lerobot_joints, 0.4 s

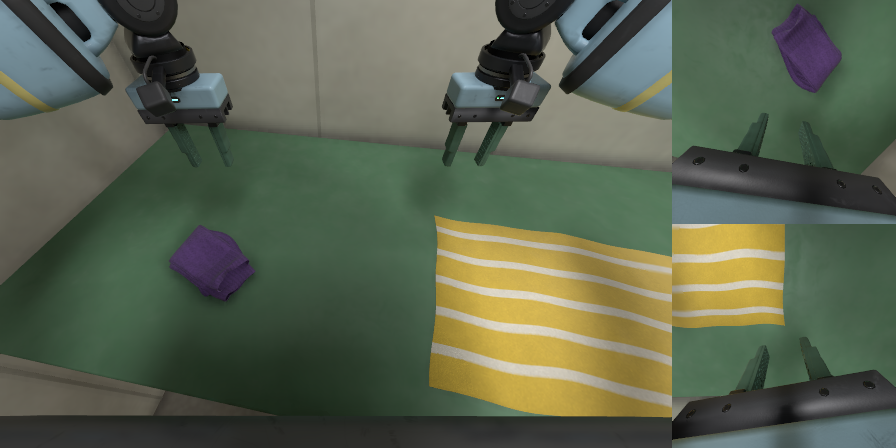R joints 128 37 -80 88 95 -105 52, 560 -212 989, -1 -1 -100, 0 100 -1, 44. L joints 128 37 -82 88 96 -103 53, 561 209 986, -1 -1 -100, -1 100 -1, 44. Torso joints 350. Base. Head 0 51. Camera 210 1 1245, 63 0 -78, 0 -100 0
{"right_j1.pos": 128.0, "right_j2.pos": 36.7, "right_j3.pos": -80.4, "right_j4.pos": 87.8, "right_j5.pos": 95.1, "right_j6.pos": -104.8, "right_j7.pos": 52.2, "right_grip.pos": 40, "left_j1.pos": 128.4, "left_j2.pos": 37.0, "left_j3.pos": -81.5, "left_j4.pos": 88.0, "left_j5.pos": 96.3, "left_j6.pos": -102.6, "left_j7.pos": 52.9, "left_grip.pos": 40, "t1.pos": 350.3, "forward.pos": 0.0, "left.pos": 0.0, "turn_left.pos": 0.0, "pan.pos": 0.1, "tilt.pos": 51.0}

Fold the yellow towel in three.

{"right_j1.pos": 128.0, "right_j2.pos": 36.6, "right_j3.pos": -80.4, "right_j4.pos": 87.8, "right_j5.pos": 95.1, "right_j6.pos": -104.9, "right_j7.pos": 52.3, "right_grip.pos": 40, "left_j1.pos": 128.4, "left_j2.pos": 37.1, "left_j3.pos": -81.5, "left_j4.pos": 88.1, "left_j5.pos": 96.3, "left_j6.pos": -102.6, "left_j7.pos": 53.0, "left_grip.pos": 40, "t1.pos": 350.3, "forward.pos": -14.1, "left.pos": -45.7, "turn_left.pos": -13.8, "pan.pos": 0.1, "tilt.pos": 51.0}
